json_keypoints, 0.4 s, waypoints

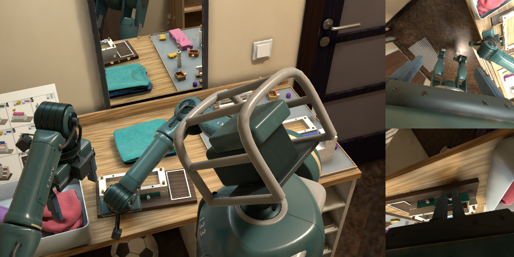R 489 -145 75, 31 -40 -86, 79 61 0, 10. L 406 95 435, 0 0 -100, 0 -100 0, 110. Base. Camera -135 588 1205, 35 -67 -65, -89 -45 -1
{"right": {"points": [451.9, -96.1, 178.7, 476.8, -153.8, 75.4, 500.9, -135.3, 75.3]}, "left": {"points": [405.5, 95.1, 554.9, 405.6, 30.0, 434.9, 405.5, 160.0, 434.9]}, "base": [0.0, 0.0, 0.000]}

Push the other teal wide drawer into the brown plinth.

{"right": {"points": [449.8, -100.1, 146.3, 481.1, -153.9, 43.2, 496.8, -140.9, 43.2]}, "left": {"points": [405.8, 95.3, 554.6, 405.9, 30.3, 434.7, 405.7, 160.3, 434.6]}, "base": [0.0, 0.6, 0.000]}
